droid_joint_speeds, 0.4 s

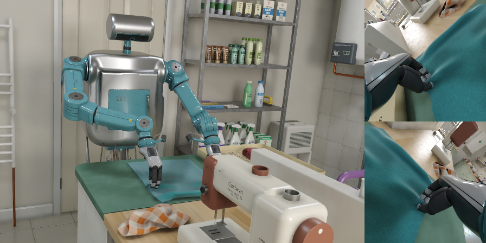R joints 73 14 -89 75 33 -68 76, 584 -42 877, 0 0 -100, 100 -5 0, 13, tips 15 30 125, 21 59 126, 4 57 125. L joints 42 21 -32 83 20 -71 25, 600 202 878, 0 0 -100, -100 4 0, 11, tips 15 -31 125, 21 -56 126, 4 -57 125. Torso joints 341. Base. Camera 1829 -558 1417, -88 43 -21, 43 90 7

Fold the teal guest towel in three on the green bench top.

[0.00, 0.01, 0.00, 0.02, 0.00, -0.01, 0.00, 1.00, 0.002, -0.006, 0.003, 0.000, -0.017, -0.001, 0.000, -0.014, 0.000, 0.00, 0.00, 0.00, 0.00, 0.00, 0.00, 0.00, 1.00, 0.000, 0.003, -0.001, 0.000, 0.013, -0.001, 0.000, 0.015, 0.000, 0.000, 0.000, 0.000, 0.000]
